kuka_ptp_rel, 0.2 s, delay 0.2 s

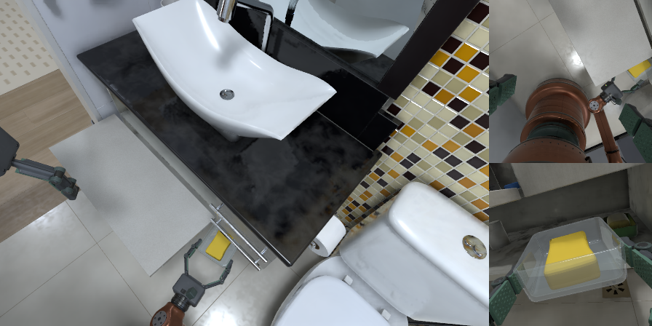R joints 0 16 -34 76 -93 -67 -54, 506 -301 412, 84 -53 -13, -54 -84 0, 124. L joints 103 44 -49 101 -80 113 -98, 509 35 918, 0 0 -100, 0 -100 0, 138. Torso joints 161. Camera 313 -316 1390, 51 -9 -86, -1 -100 9

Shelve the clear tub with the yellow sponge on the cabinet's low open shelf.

R: PTP_REL {A1 5.11, A2 0.48, A3 1.96, A4 -5.49, A5 1.88, A6 2.20, A7 1.28}
R: GRIP(114.5)
